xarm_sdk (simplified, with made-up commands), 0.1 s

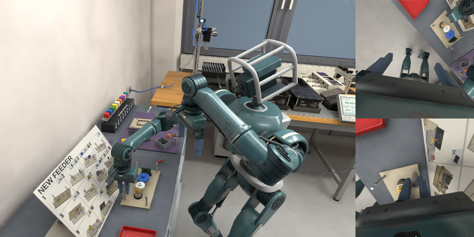R 603 -65 69, 0 0 -100, 84 -54 0, 19. L 403 105 381, 0 0 -100, 0 -100 0, 110. Base. Camera 721 656 824, -39 -79 -48, -91 41 5
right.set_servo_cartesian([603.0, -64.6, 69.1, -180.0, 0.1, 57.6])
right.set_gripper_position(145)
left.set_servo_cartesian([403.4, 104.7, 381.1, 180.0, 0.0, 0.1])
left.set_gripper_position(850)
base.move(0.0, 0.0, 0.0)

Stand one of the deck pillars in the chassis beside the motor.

right.set_servo_cartesian([603.0, -64.6, 63.1, -180.0, 0.1, 57.6])
right.set_gripper_position(0)
base.move(0.2, 0.0, 0.0)
